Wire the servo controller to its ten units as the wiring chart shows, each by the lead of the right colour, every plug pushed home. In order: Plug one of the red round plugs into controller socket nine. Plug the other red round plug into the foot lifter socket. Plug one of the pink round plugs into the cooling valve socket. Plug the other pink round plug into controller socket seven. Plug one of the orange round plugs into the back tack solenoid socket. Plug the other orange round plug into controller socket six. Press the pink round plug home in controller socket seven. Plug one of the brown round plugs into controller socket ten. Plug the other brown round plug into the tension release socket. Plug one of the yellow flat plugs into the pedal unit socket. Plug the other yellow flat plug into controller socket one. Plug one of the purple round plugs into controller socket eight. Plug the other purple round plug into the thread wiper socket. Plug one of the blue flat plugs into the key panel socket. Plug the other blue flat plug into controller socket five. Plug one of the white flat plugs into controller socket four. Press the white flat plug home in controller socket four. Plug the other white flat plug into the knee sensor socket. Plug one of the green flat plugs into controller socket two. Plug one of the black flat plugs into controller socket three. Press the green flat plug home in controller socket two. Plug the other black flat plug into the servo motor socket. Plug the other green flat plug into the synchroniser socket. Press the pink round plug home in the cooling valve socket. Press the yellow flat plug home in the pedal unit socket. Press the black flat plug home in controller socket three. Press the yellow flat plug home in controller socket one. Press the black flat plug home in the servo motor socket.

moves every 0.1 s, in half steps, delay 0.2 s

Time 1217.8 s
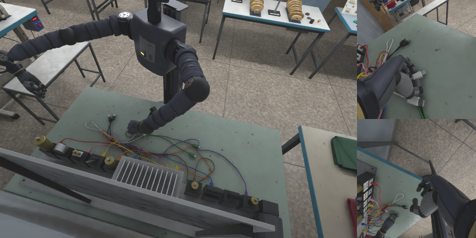C555 R331676406584534458469594515011t518529607i518565608m506543574r490541566l478540559e355635481 L455715381510597524593500464013t517472606i518433608m506457574r490459566l478461559e523610361

Li499500500
hold
L501500501
hold
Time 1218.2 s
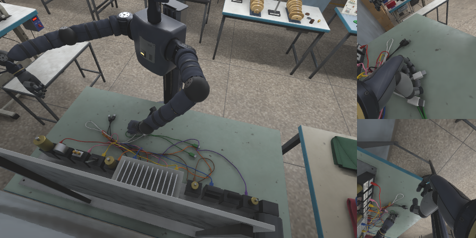C555 R331676406584534458470594515011t518529607i518565608m506543574r490541566l478540559e355635481 L455715381510597524593499464013t517473606i517433608m506457574r490459566l478461559e523610361

hold
Lt500495500i500505500
hold
Li501505500
Lt500498500i501505500
Lt500498500i501505500
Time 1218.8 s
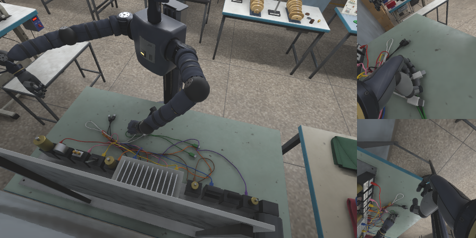C555 R331676406584534458469594515011t518529607i518565608m506543574r490541566l478540559e355635481 L455715381510597524593499464007t517469606i518438608m506457574r490459566l478461559e523610361

Lt500501499i500502499
L501502501t501493496i501508495m500500498r500500498l501500499
Lt502485492i503513491m500500497r500500497l501500497
Lt502483491i503515490m500500497r500500497
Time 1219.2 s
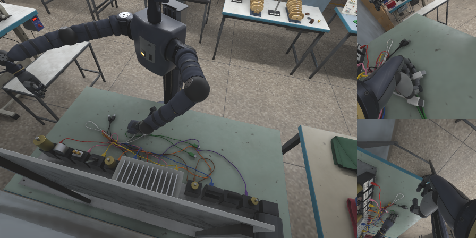C555 R331676406584534458469594515011t518529607i518565608m506543574r490541566l478540559e355635481 L455715381510597524593499464005t518469606i518441607m506457574r490459566l479461559e523610361

Lt501486493i501515491m500500497r500500497l501500497
L500502500t501489495i497512494m500500497r500500497
Lt501492496i500510495m500500497r500500497l500500498
Lt501489494i502512494m500500497r500500497l500500498
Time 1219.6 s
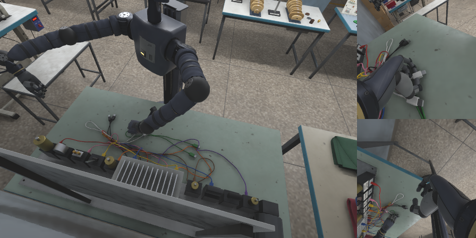C555 R331676406584534458469594515011t518529607i518565608m506543574r490541566l478540559e355635481 L455715381510597524593500464004t518468606i518440608m506457570r490460562l480461555e523610361

Lt501487493i503514493m500500497l500500498
L500502500t501485492i503515491m500500497r500499497l500499498
Lt501484491i503517490m500500497
Lt501482490i500518488m500499498l500499499
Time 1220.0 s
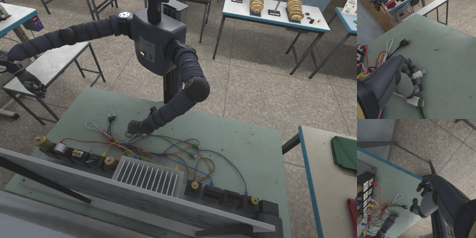C555 R331676406584534458469594515011t518529607i518565608m506543574r490541566l478540559e355635481 L455715381510597524593500464004t519467606i522441608m506457566r490460558l479460553e523610361

Lm500499498r500499499l500499499
Lm500499499
Lm500499499r499499499l500499499
hold
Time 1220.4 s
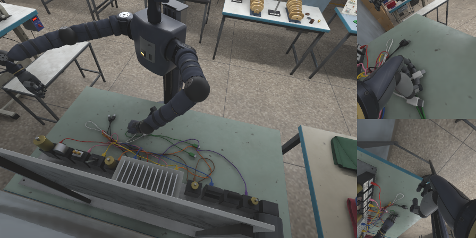C555 R331676406584534458469594515011t518529607i518565608m506543574r490541566l478540559e355635481 L455715381510597524593500464005t518467606i519440608m506456563r490458557l479459551e523610361

hold
Lt501488494i502512494r500499500
L501500499t500498499i500502499r501500500
Lt500501500i500499500
Lt500503501i499497500
Lt500504500i500497500
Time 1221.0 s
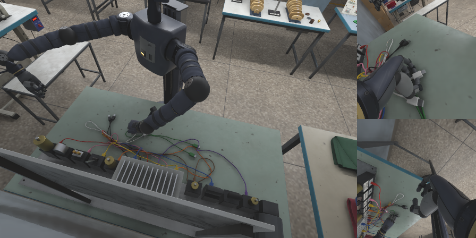C555 R331676406584534458469594515011t518529607i518565608m506543574r490541566l478540559e355635481 L455715381510597524593499464005t518468606i519440608m506455563r490458556l478458551e524610361

Lt499506500i499494500m500501502r499501502l500501501
Lt499505500m500501505r500503503l500501504
Lm500500506r500501506l500501503
L500498500t499501500m500500506l501501505
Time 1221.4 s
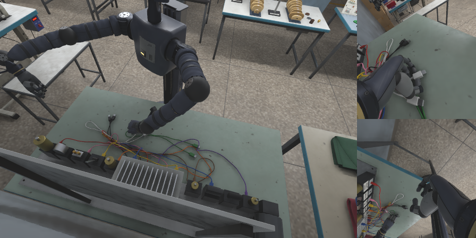C555 R331676406584534458469594515011t518529607i518565608m506543574r490541566l478540559e355635481 L455715381510597524593499464013t518473606i518435608m506456564r490459557l478459551e524610361

L500494500m500500506r500501503l500500503
L500488500t500499500m500501505r500500502l500500503
L500480500t500498500i500501500r500500502
L501472499r500500502l500500502
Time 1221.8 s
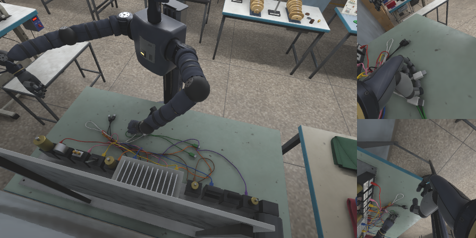C555 R331676406584534458469594515011t518529607i518565608m506543574r490541566l478540559e355635481 L455714381510597524593499464015t517475606i518433608m506456572r490460563l478460557e524609361

L503468497r500500502
L506466494500502500500l501501502
L509466492500508500500l501501501
L511470489500514500500
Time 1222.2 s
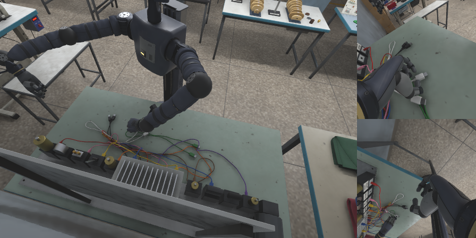C555 R331676406584534458470594515011t518529607i518565608m506543574r490541566l478540559e355635481 L455709381510597524593500464013t517473606i518434608m506457574r490460565l478460559e526604363

L511480486501522499500
L513488485501528499500
L513492482500530500500
L511494483500530500500
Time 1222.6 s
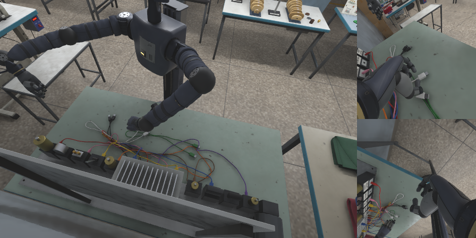C555 R331676406584534458469594515011t518529607i518565608m506543574r490541566l478540559e355635481 L458703378513597523588500452012t517472606i518434608m506457574r490460566l479461560e526602364

L513494485500528500500
L513494485500528500500
L511494483501530499500
L510494485501528499500
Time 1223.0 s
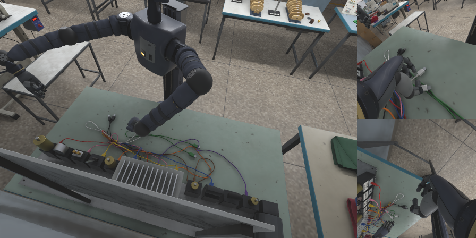C555 R331676406584534458469594515011t518529607i518565608m506543574r490541566l478540559e355635481 L461702374517597519576500435012t517473606i518434608m506457574r490460566l479461560e524603363

L510494487500524500500
L509496492500518500500
L506498494500514500500
L504498496500508500500
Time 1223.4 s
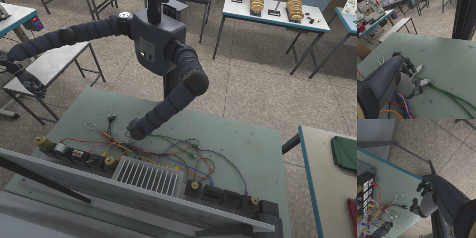C555 R331676406584534458470594515011t518529607i518565608m506543574r490541566l478540559e355635481 L463700371520597516561500421012t517473606i518434608m506457574r490460566l479461560e521604363

L503498497500504500500
hold
hold
hold
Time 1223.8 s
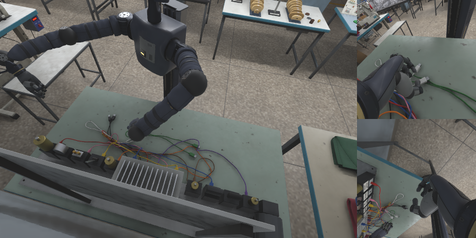C555 R331676406584534458470594515011t518529607i518565608m506543574r490541566l478540559e355635481 L464700370521597515557500418012t517473606i518434608m506457574r490460566l479461560e520604363

Lt501502503i499497504
Lt501510512i498487513
Lt502524517i497473516
Lt501532512i499471510
Lt499528504i500478502
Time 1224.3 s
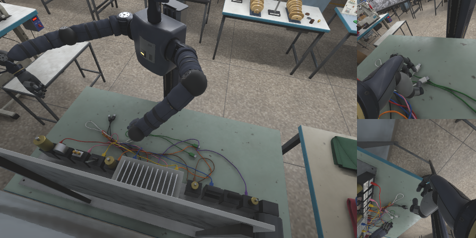C555 R331676406584534458469594515011t518529607i518565608m506543574r490541566l478540559e355635481 L464700370521597515557500418032t518484619i515418622m506457574r490460566l479461560e520604363

Lt497516500i501488499
Lt497507499
hold
Lt499500500
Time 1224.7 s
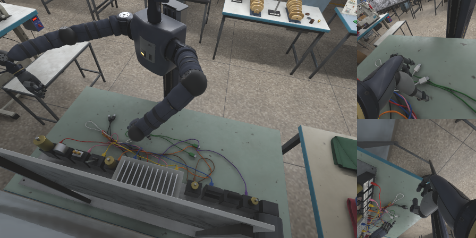C555 R331676406584534458469594515011t518529607i518565608m506543574r490541566l478540559e355635481 L464700370521597515557500418072t516513623i515396624m506457574r490460566l479461560e520604363

Lt499497501i499503501
L500502500t499489501i499511501
L501504501t500488501i500512501
L501506501t500487500i500511500
L503508500t500489500i500510500
L501508499t500487500i500511500e503510497
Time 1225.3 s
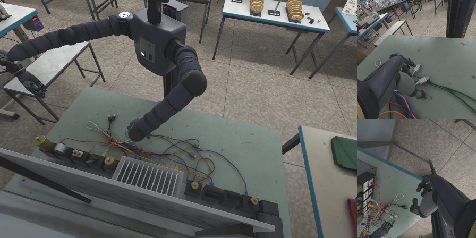C555 R331676406584534458469594515011t518529607i518565608m506543574r490541566l478540559e355635481 L464701370521597515557500418054t515501624i515408626m506457574r490460566l479461560e520604363

L500510497t500487500i500511500
L500510497t500489500i500511500
L500510500t500490500i500512500
L500508500t500491500i500506500
